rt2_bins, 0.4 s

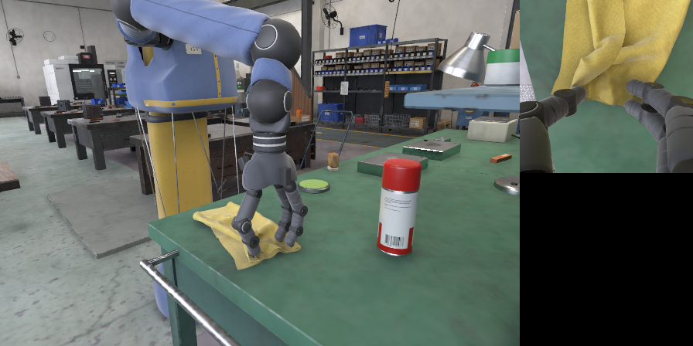R 1004 -434 878, 0 -2 -100, 7 100 -1, 54, tips 0 -39 177, 15 36 179, -15 38 178. Camera 1411 -822 1175, -72 64 -28, 67 74 -3

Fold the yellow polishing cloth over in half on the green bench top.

0 128 128 154 128 128 128 163 128 130 128 128 128 128 128 126 128
